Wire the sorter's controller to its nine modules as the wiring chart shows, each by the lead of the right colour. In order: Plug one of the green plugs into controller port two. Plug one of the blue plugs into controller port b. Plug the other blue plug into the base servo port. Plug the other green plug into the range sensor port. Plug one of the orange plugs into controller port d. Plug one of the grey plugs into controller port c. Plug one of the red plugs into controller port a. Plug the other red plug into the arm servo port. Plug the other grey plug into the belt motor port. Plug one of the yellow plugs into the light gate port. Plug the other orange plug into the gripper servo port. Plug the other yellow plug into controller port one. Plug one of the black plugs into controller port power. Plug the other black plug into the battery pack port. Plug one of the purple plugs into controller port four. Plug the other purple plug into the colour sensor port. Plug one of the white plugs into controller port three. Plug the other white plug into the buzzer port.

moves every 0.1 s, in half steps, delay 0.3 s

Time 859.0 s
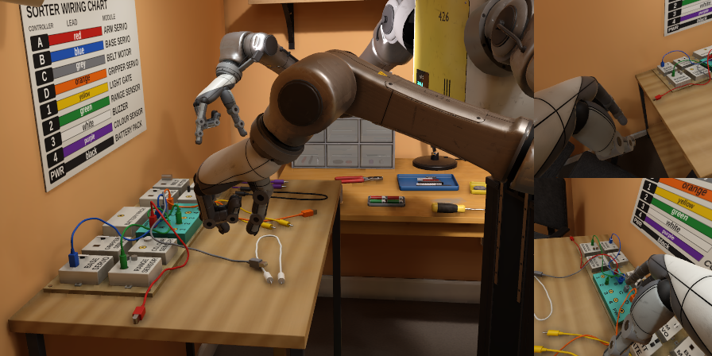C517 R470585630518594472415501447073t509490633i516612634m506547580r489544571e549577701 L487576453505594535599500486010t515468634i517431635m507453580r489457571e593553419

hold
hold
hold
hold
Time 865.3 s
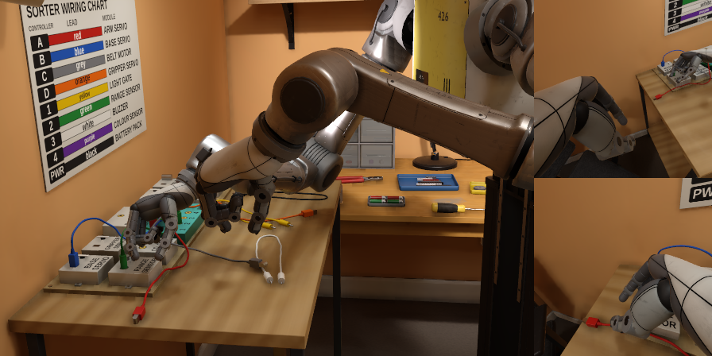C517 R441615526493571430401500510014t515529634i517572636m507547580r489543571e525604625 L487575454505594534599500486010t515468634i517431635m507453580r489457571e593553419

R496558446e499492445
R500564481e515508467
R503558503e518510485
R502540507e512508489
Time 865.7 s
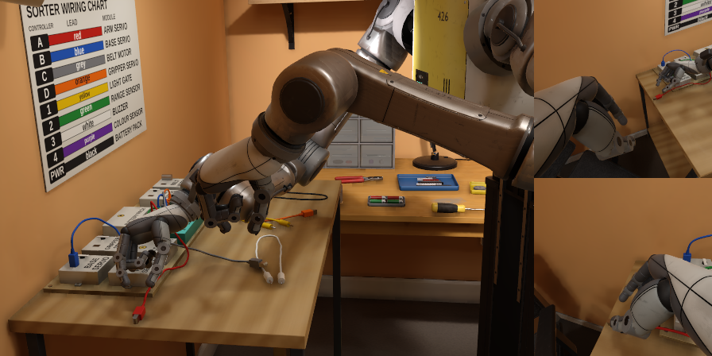C517 R439621508492570429401500511014t515529634i517572636m507547580r489543571e517597617 L487575453505594534599500486010t515468634i517431635m507453580r489457571e593553419

R501520504
R501506503
hold
hold
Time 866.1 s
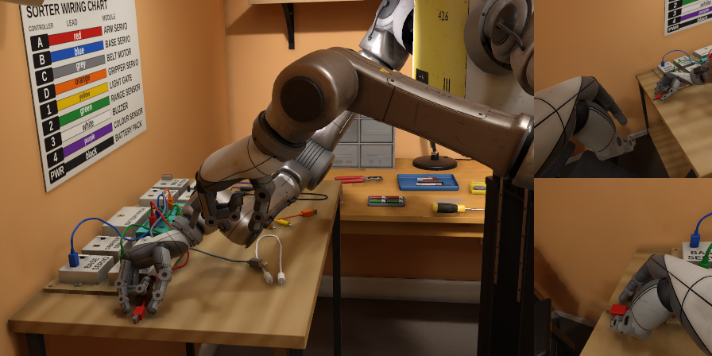C517 R439632508492570429401500511014t515529634i517572636m507547580r489543571e520599613 L487575454505594534599500486010t515468634i517431635m507453580r489457571e593553419

Rt501502500i500498500
Rt501505500i500494500
hold
Rt501505500i500494500
Rt501505500i501494500
Ri501494500
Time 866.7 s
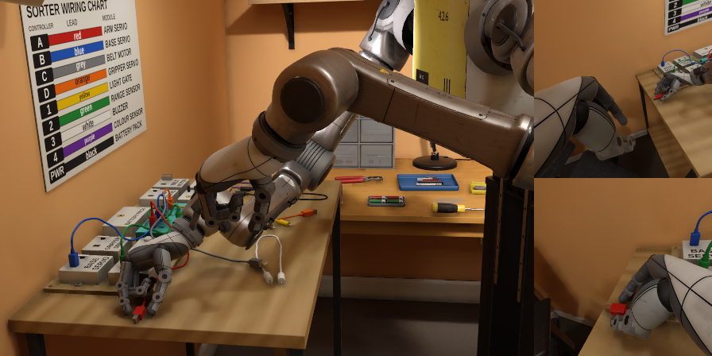C517 R439632508492570429401500511011t515531634i517570636m507547580r489543571e520599613 L487575453505594534599500486010t515468634i517431635m507453580r489457571e593553419

Rt500507498i501491497
Rt502523491i504476490m500500497r500501497
Rt503527489i505474488r500500497
R501490503t502522492i503481492m500500496r500500497
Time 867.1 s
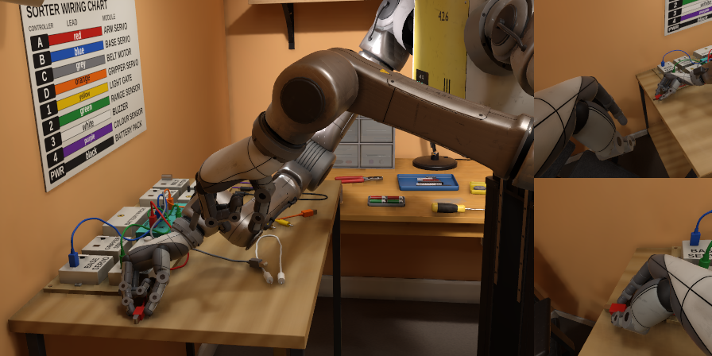C517 R439632508492570429401500511005t516535635i517564636m507547580r489543571e520599613 L487575453505594534599500486010t515468634i517431635m507453580r489457571e593553419

R501480503t502520493m500500497r500500497
R501468503t502520493m500500497r500500497
R502458501t502520493m500500497r500500497
R502438501t502520493m500500497r500501497
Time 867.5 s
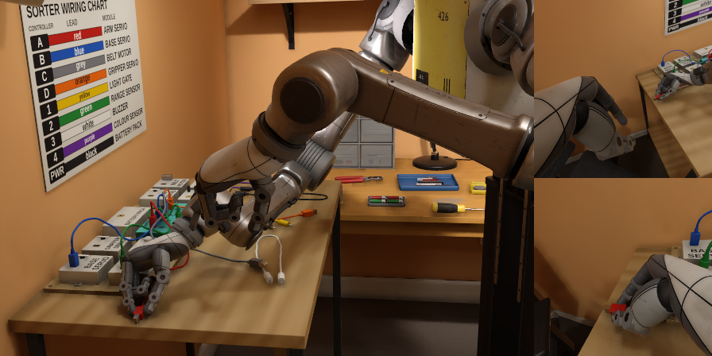C517 R439632508492570429401500511002t516536634i517562636m507548577r489544568e520599613 L487575453505594534599500486010t515468634i517431635m507453580r489457571e593553419

R502430501t502520493m500500497r500501497e473480506
R501448503t502523491i504478490m500500497r500501497
Rt503527489i505474488m500500497r500501497
Rt502520493i504481492m500500497
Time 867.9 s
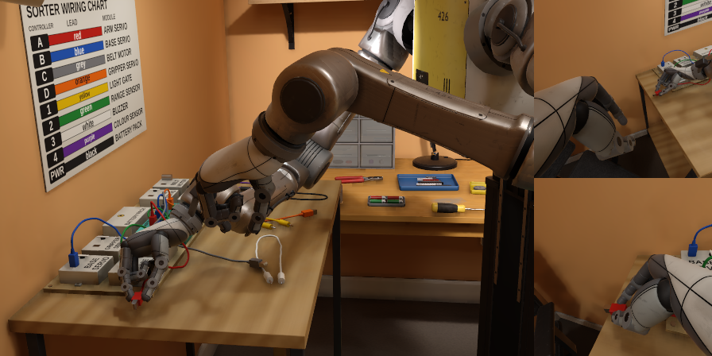C517 R439623508492570429401500511003t516536634i517562636m507548574r489544564e518598614 L487575453505594534599500486010t515468634i517431635m507453580r489457571e593553419

Rt502520493m500500497r500501499
Rt502520493m500501498r500501499
Rt502520493
R504498501t502520493
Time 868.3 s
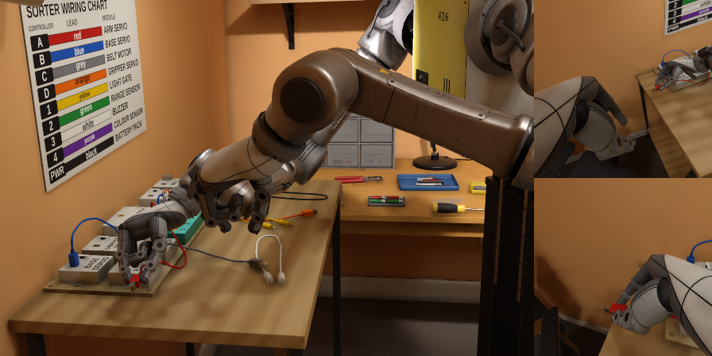C517 R439617508492570429401500511002t516537634i518562635m507548570r489545561e515596615 L487575453505594534599500486010t515468634i517431635m507453580r489457571e593553419

Rt503520493
Rt503520493
hold
hold
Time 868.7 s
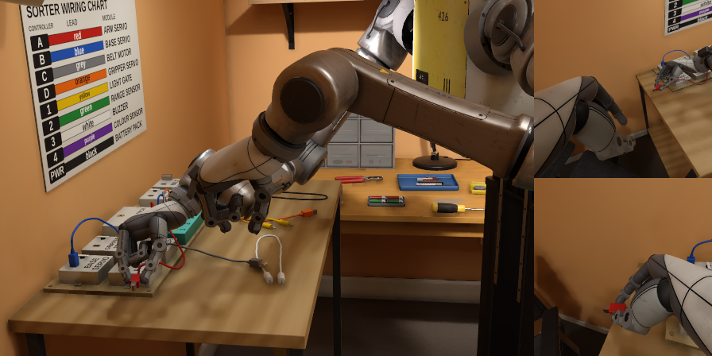C517 R439617508492570429401500511003t516537634i520563636m507549568r489546560e515596615 L487575453505594534599500486010t515468634i517431635m507453580r489457571e593553419

R500472513508494501500
R498446527516486501500
R492428550525478502500t504522491i501478490
R488426570529472501500t505527489i502474488e423424568
R486438588533470502500t506531486i504470485e427418581
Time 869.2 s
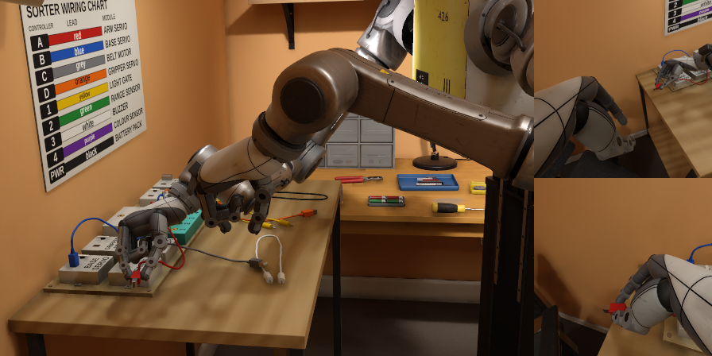C517 R439614509494573431400499508003t516537634i520563636m507549568r489546560e514595616 L487575453505594534599500486010t515468634i517431635m507453580r489457571e593553419

R486458601534470505500t506535483i507467482e444422587
R487478609534470507500t507538480i508463479e460430590
R487488609534468507500t507542477i509460475
R487492609533468509500t507541477
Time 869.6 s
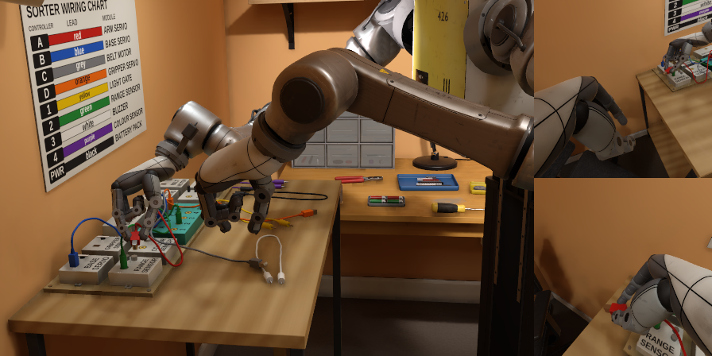C517 R437602524503585447401497490002t516537634i517562635m507549568r489546560e501582629 L487575454505594534599500486010t515468634i517431635m507453580r489457571e593553419

R487494609530470510500t507541478
R487496611529470514500t507540478i509459475
R489496610529470514500t507539479
R489496610530472516500t507540479
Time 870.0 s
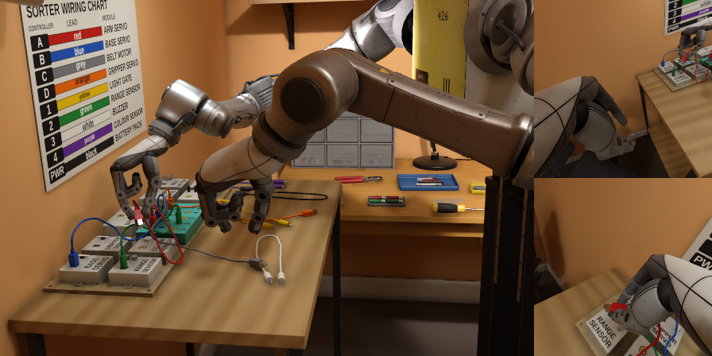C517 R434601546506595469405495468001t517538633i517563635m507549568r489546560e496570648 L487575453505594534599500486010t515468634i517431635m507453580r489457571e594553419

R492496609528472518500t506540479e511446575
R492496609525472519500t506540479
R491498611525472521500t506536481i508462478
R491500611522472522500t506535482i508462479m500500499
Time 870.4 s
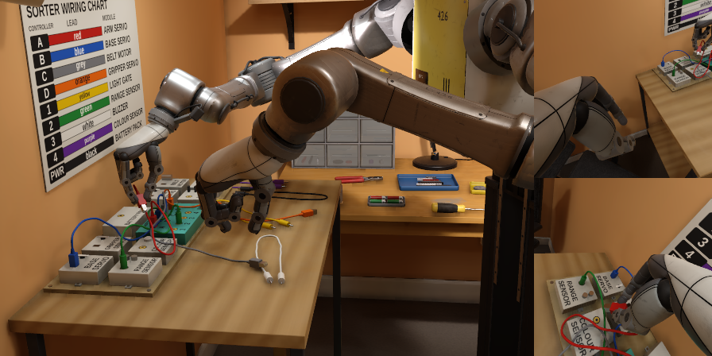C517 R432601569498599490415493449002t517538633i517563635m507549568r489546560e496560664 L487575454505594534599500486010t515468634i517431635m507453580r489457571e594553419

R493500611522472522500t505528488i506469485m500500498r500501499
R495500612522474524500t504520492i504477490
R494500609519474525500t504518494i504479492
R494500609517474526500m500500501
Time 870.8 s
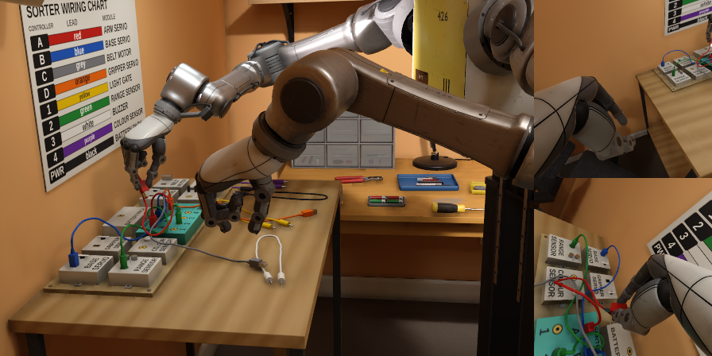C517 R429600592483598505428491431002t517538633i517563635m507549567r489546560e502551680 L487575454505594534599500486010t515468634i517431635m507453580r489457571e594553419

R493502611517474526500t504521492i503477490r500500501e555460562
R494502614516474528500t505526489i502474487e555462556
R495506612513474530500t506531486i503470484r500499501e557470550
R494518608510474528500t506534484i504466482e558490542
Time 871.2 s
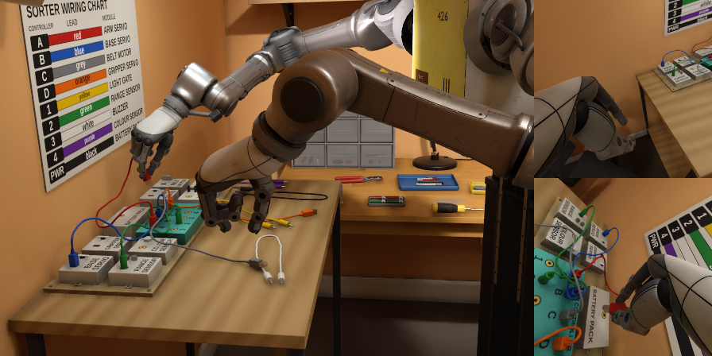C517 R427600615463592513444490418003t516537634i520563636m507549567r489547559e513543695 L487575454505594534599500486010t515468634i517431635m507453580r489457571e594553419

R494534603510476528500t507538481i507463479e553510532
R495552578507480523500t508542477i509460475e542538518
R498564552505486516500t508541477
R500560527502490513500t507541478
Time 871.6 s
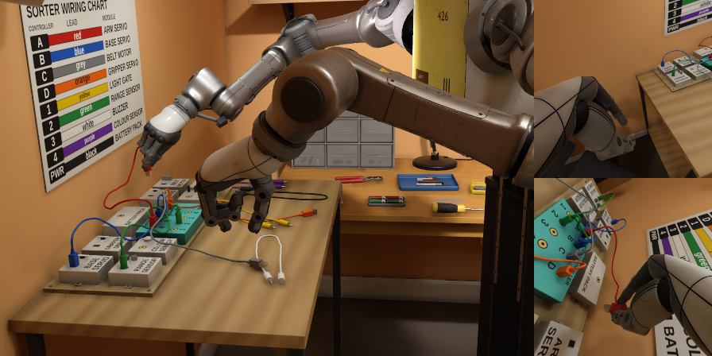C517 R425601635445583513461489409002t516537634i517562635m507549567r489547560e525537706 L487575454505594534599500486010t515468634i517431635m507453580r489457571e593553419

R501546515501494509500t507538481i509462478
R504526506501498504500t506533484i507465481
Rt505526489i505472487m500500499r500501499
Rt504519494i504479492
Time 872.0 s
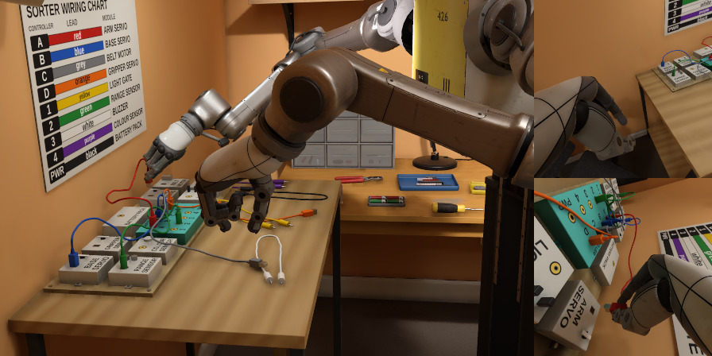C517 R423613647433574509473488404002t517538633i517563635m507549567r489546560e532546708 L487575454505594534599500486010t515468634i517431635m507453580r489457571e593553419

Rt504518494i503480492
Rt504519493m500500501
hold
R501498498
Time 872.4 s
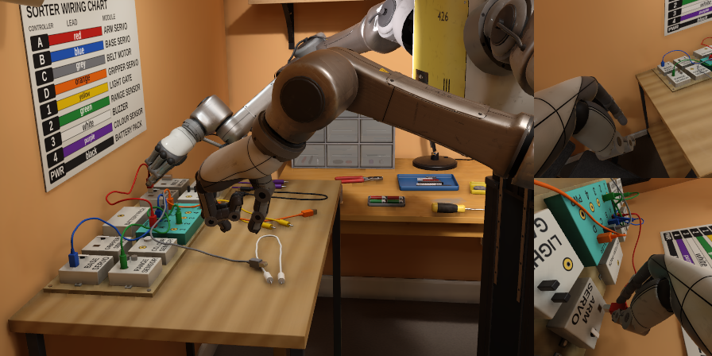C517 R423616648432573509474488404003t516537634i519563636m507549566r489547559e534550708 L487575454505594534599500486010t515468634i517431635m507453580r489457571e593553419

hold
R501498498
hold
hold
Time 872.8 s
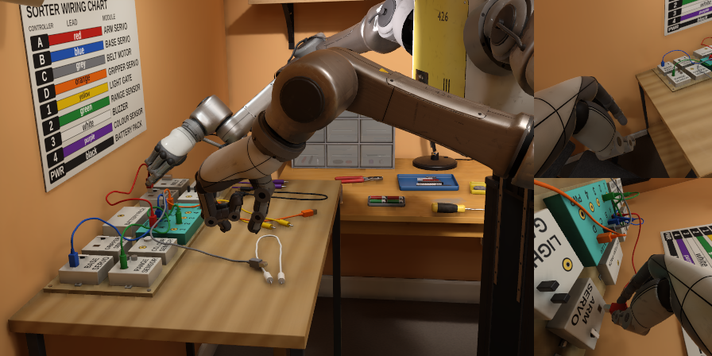C517 R423616648432573509474488404003t516537634i518563635m507549567r489547559e534550708 L487575454505594534599500486010t515468634i517431635m507453580r489457571e593553419

hold
R502500501502496501500
R504502501506492500500t505519493r500499501
R504502501508490501500t505519493
R504502501508490501500t505519493
R503502503504494499500t505519493
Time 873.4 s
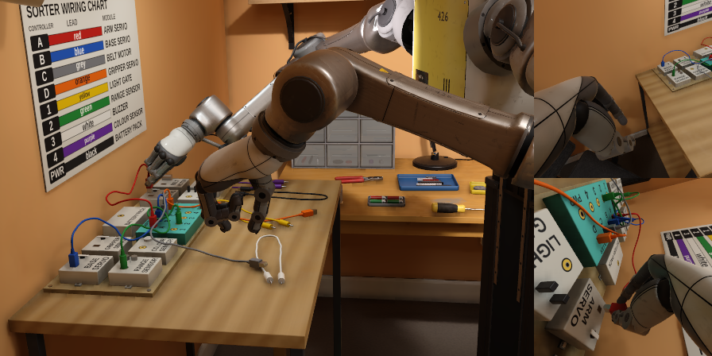C517 R423616647432573509475488404003t516537634i518563635m507549567r489547559e533550708 L487575454505594534599500486010t515468634i517431635m507453580r489457571e593553419

R501504503t505519493
R502508501t505519493
R503510499t506520493
R503510499t506520493
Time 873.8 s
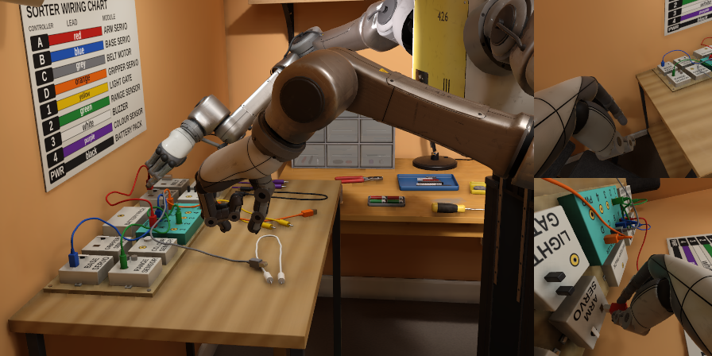C517 R423617648431572508481493402003t516537634i518563635m507549567r489546560e531546707 L487575454505594534599500486010t515468634i517431635m507453580r489457571e593553419

R503510499t506519493
R502516501t506522492i504478491
R499522502t506526490i504474488
R499522504t507530487i503469484
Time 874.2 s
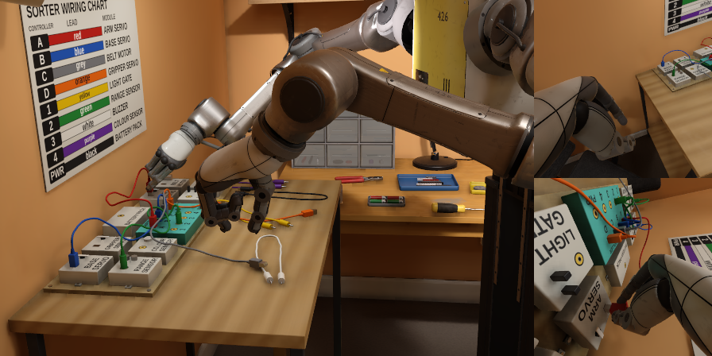C517 R423619648431572508481493402003t516537634i518563635m507549567r489546560e530547707 L487575454505594534599500486010t515468634i517431635m507453580r489457571e593553419

R499522504t508533484i500464479
Rt508537481i505462477
Rt509542477i509461476
hold
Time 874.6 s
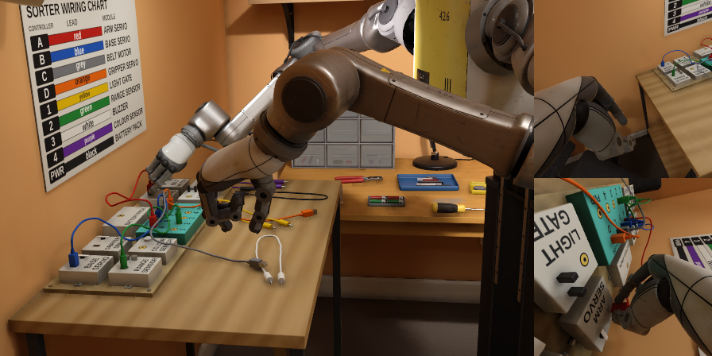C517 R423621647431572508481493402002t516538633i520563636m507549567r489546560e530549706 L487575454505594534599500486010t515468634i517431635m507453580r489457571e593553419

hold
R500504500500500500500t505522492i504478491
R502498501t500499500i500499500
R500494500i500501500
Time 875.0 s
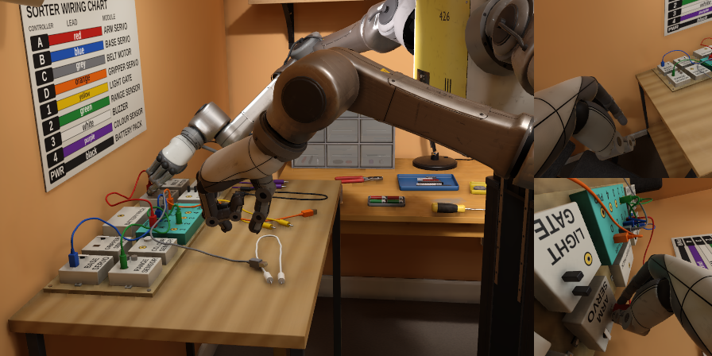C517 R423622648431572508481493402002t516537633i517562635m507549567r489546560e530550706 L487575454505594534599500486010t515468634i517431635m507453580r489457571e593553419

R496490501t500499500
R498488499499500502500
R500488500i500501500
R504492499t500498499i500503499
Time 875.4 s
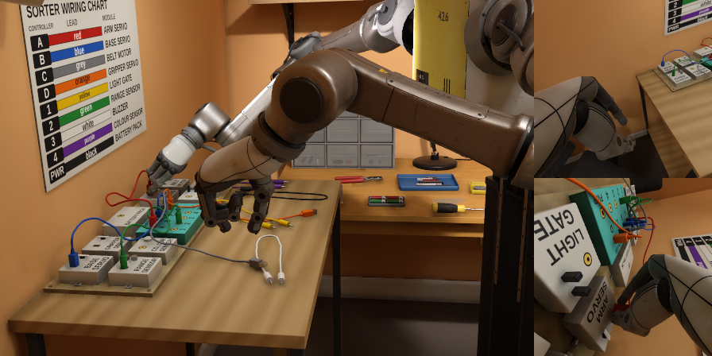C517 R423622647431572508482493402005t516535634i517563635m507549567r489546560e530549706 L487575454505594534599500486010t515468634i517431635m507453580r489457571e593553419

R502494501
hold
Rt500499500i500501500m500500502r500499503
Rt500500501i499501501m500498507r500498506
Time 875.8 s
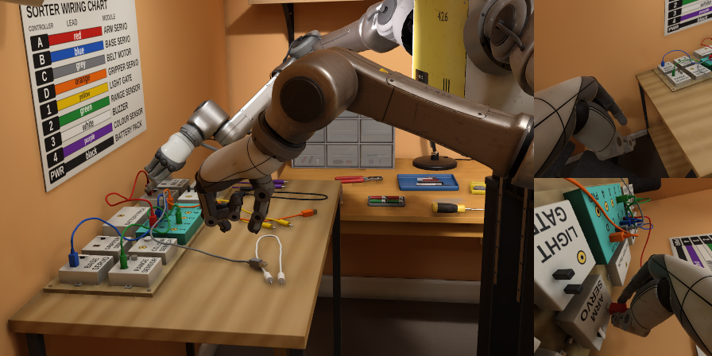C517 R423620647431572508482493402007t516534634i517565635m507549567r489546560e530548707 L487575454505594534599500486010t515468634i517431635m507453580r489457571e593553419

Ri499501501m500499505r500497507
Rm500499507r500498507
R504498501m500501504r500499505
Rm499501504
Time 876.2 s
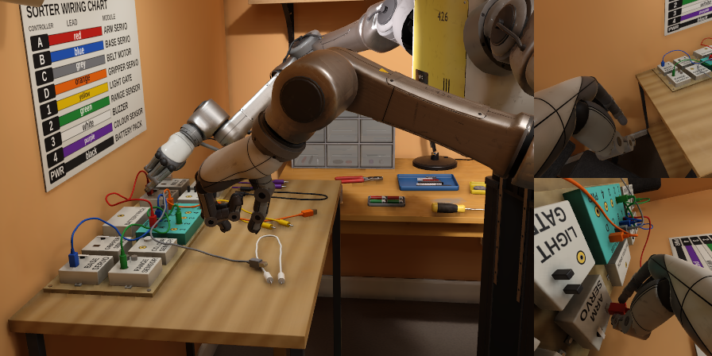C517 R423620647431572508482493402010t516532633i517568635m507548570r489545563e530548706 L487575454505594534599500486010t515468634i517431635m507453580r489457571e593553419

Rm499500502r500500502
Rm500500502
Rm500500502
Rt500503500i500497500m500499503
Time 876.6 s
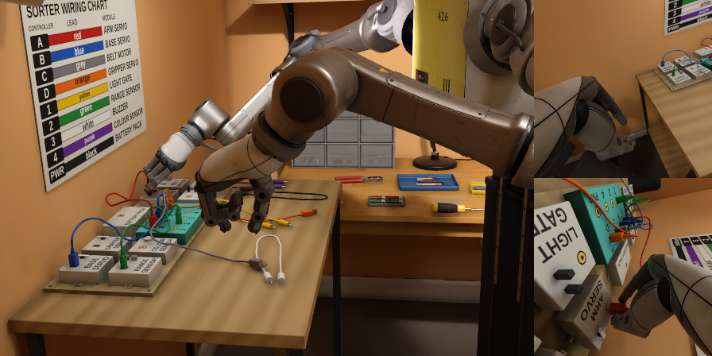C517 R423620648431572508482493402010t516532634i516569635m507548577r489543570e531548707 L487575454505594534599500486010t515468634i517431635m507453580r489457571e593553419

Rt501504500i501495500
Rt501504500
Rt501504500i501495500
Rt501507498i501492498m500500499
Rt502524491i504476490m500500497r500501497
Rt505538481i508463479m500500496r500500497
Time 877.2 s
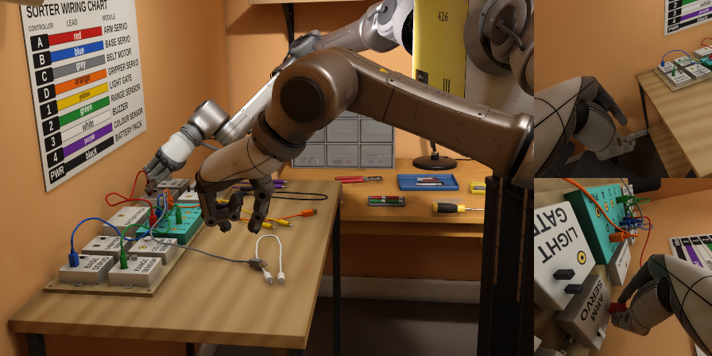C517 R423620648431572508482493402005t516535634i517566636m507547580r489543571e531548707 L487575454505594534599500486010t515468634i517431635m507453580r489457571e593553419

Rt505541477i508460475r500500497
R502500501t506542477i508459475m500500497r500500497
R500504500t506542477m500500497r500500497
R501510498t505541478m500500497r500500497
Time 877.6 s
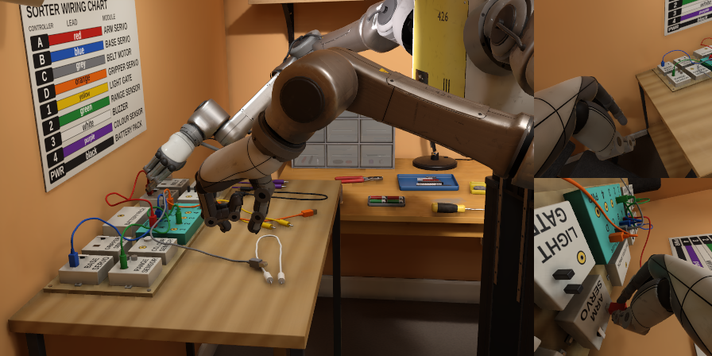C517 R423620648431572508482493402001t516537634i518563635m507547578r489544569e531548707 L487575454505594534599500486010t515468634i517431635m507453580r489457571e593553419

R500516500t505541478m500500497r500501497
R500522500t505541478m500500497r500501497
R500524500t505541478m500500497r500501497
R500524500t506541478m500500497r500501497
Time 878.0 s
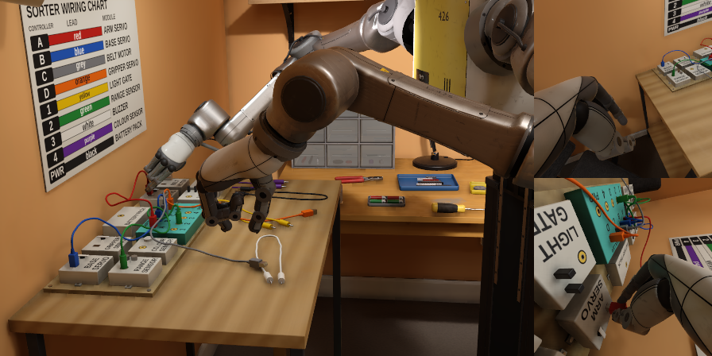C517 R423620648431572508482493402001t517538633i517563635m507547574r489544565e530549706 L487575454505594534599500486010t515468634i517431635m507453580r489457571e593553419

Rt506541478m500500497
Rt506541478m500501497r500501499
Rt506541478r500501499
Rt506541478m500501499
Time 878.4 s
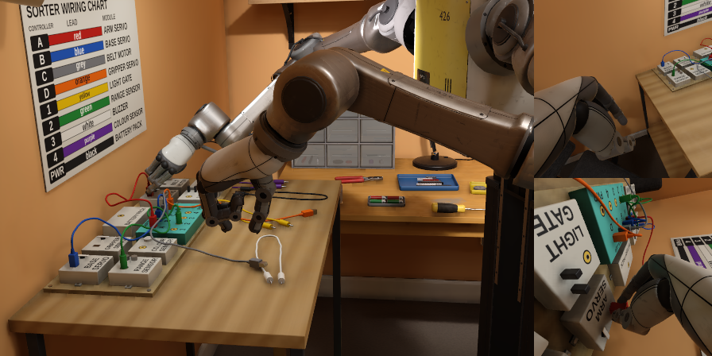C517 R423621648430571508482493402001t517538633i517563635m507547571r489545562e530550706 L487575454505594534599500486010t515468634i517431635m507453580r489457571e593553419

R497516501t506541477
R497520501t506541477
Rt506541478
R497520501t506541478
Rt505541478
Rt506541478
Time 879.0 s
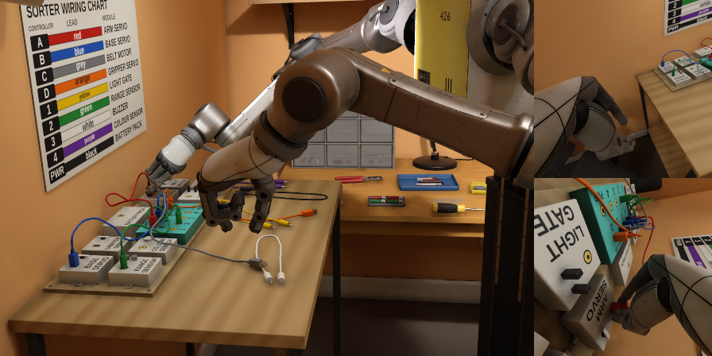C517 R423622648430571508482493402001t517538633i517563635m507548568r489546560e530551706 L487575454505594534599500486010t515468634i517431635m507453580r489457571e593553419

Rt506541478
Rt502522491i504477490
Rt500501500i500499500
Rt500499500i499501500
hold
Rt500501500i499501500
Ri499501500
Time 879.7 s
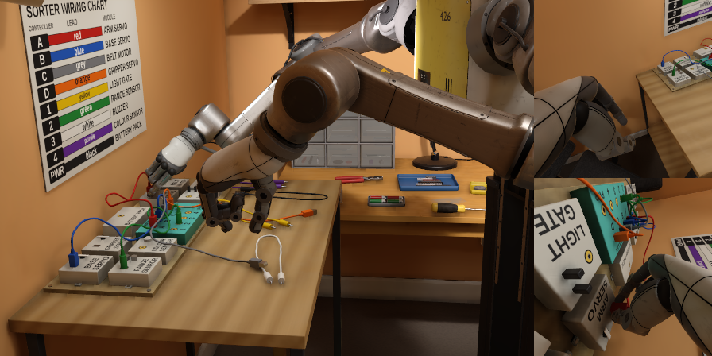C517 R423622647430571508482493402003t516536634i522562635m507548568r489546560e530551705 L487575454505594534599500486010t515468634i517431635m507453580r489457571e593553419

Rt499497499i498504499
Rt499496499i498505499
Ri499503500
Rt499496500i500500501
R508500501t499496501i500499500
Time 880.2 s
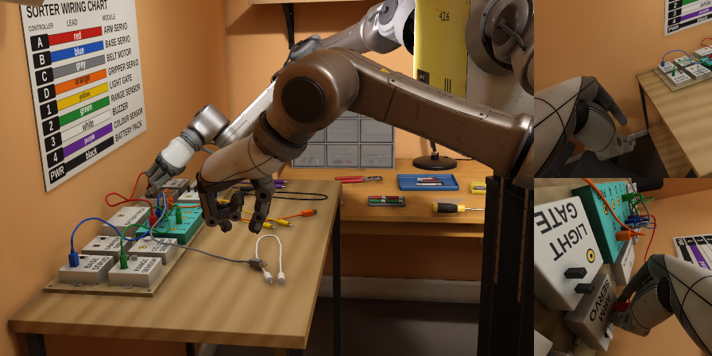C517 R422623648431572508481493402006t516535633i517566635m507548568r489546560e530551705 L487575454505594534599500486010t515468634i517431635m507453580r489457571e593553419

R517486499
R523460499t499497501
R528430499t500500501m500499503r500499503
R528414497t500501501m500500505r500498506
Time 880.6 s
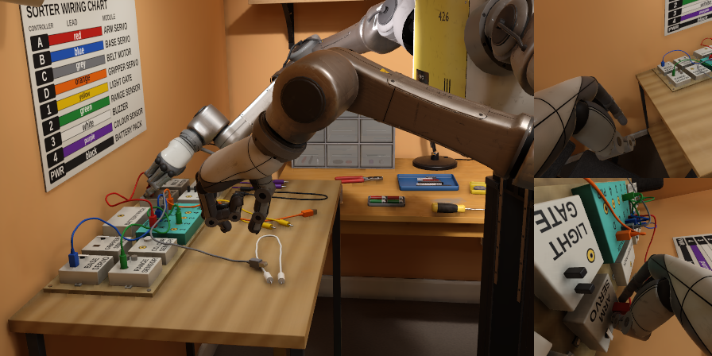C517 R423623647431572508482493402010t516533632i516569636m507548568r489546560e530551705 L487575454505594534599500486010t515468634i517431635m507453580r489457571e593553419

R522414497499500502500i500501501m500497506r500498508
R514424496m500499507r500498507
R507438498m500500505r500499505
R504456501m500501504
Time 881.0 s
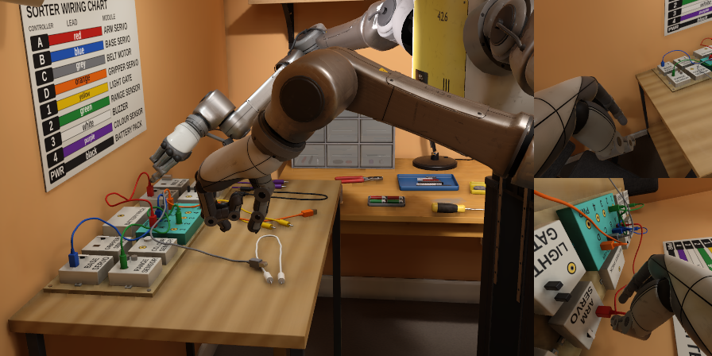C517 R427611647431572508481493402011t515531634i516569635m507547570r489545563e534542710 L487575454505594534599500486010t515468634i517431635m507453580r489457571e593553419

R502478501
Rm499500502r500500501
Rm499500502
hold
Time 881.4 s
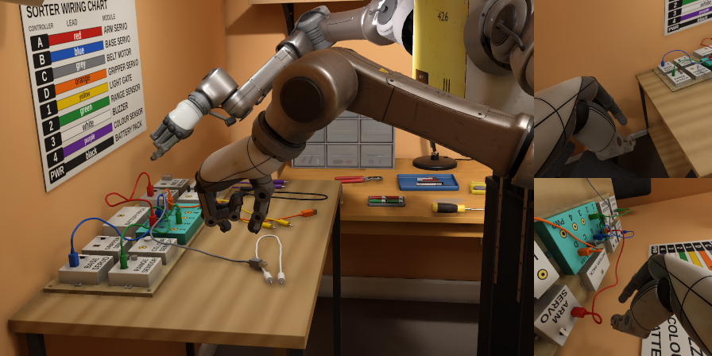C517 R429598647430571508481493402011t515531634i517570636m507547577r489543570e535532713 L487575454505594534599500486010t515468634i517431635m507453580r489457571e593553419

R503498497498500499500
R503500478491506495500m500501501
R502502444480516485500
R506502405468528470500
R519500370459534457500e450560460
